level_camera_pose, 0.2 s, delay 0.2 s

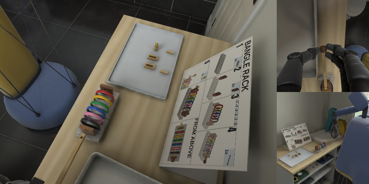R -202 583 -5, -1 100 -2, -89 0 45, 14, tips 0 -19 176, 15 19 178, -15 18 178. Base. Camera 678, 5 86 50, 100 -6 0
R449646249499600498411500545014t500500500i500500500m500500500 B500500500

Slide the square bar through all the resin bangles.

R450650250499600498410500544000t500518493i500485495m500487495
